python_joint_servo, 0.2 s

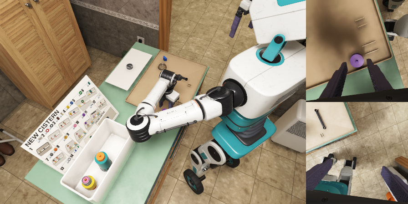R joints 122 48 -84 115 123 -107 73, 335 -191 1179, 0 0 -100, 0 -100 0, 128. L joints 65 77 -81 135 -105 83 -14, 301 294 884, -1 0 -100, -95 -30 1, 51. Torso joints 397. Base. Camera -174 673 1849, 47 -29 -83, -54 -84 0
right.servo_j([2.129, 0.838, -1.465, 2.008, 2.151, -1.860, 1.278])
right.gripper.move(0.128)
left.servo_j([1.127, 1.341, -1.419, 2.355, -1.830, 1.446, -0.245])
left.gripper.move(0.051)
torso.move(0.397)
base.move(0.000, 0.000, 0.000)

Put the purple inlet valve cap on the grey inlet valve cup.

left.servo_j([1.107, 1.333, -1.434, 2.344, -1.860, 1.426, -0.366])
